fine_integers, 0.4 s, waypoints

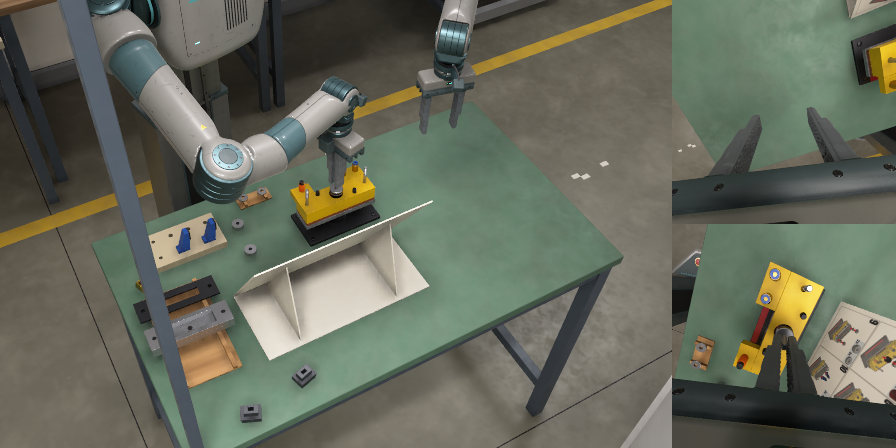R 438 85 144, 0 0 -100, 100 5 0, 9. L 489 374 187, 0 -1 -100, -41 -91 1, 68. Base. Camera 1386 -772 1506, -47 43 -77, 66 76 2
43831,8534,14408,21660,22718,40,874,48944,37438,18732,30673,-6511,-57,6795,0,0,0

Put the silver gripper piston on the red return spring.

43768,8606,14249,21685,22747,16,0,48965,37404,18729,30671,-6513,-57,6795,0,-4,1
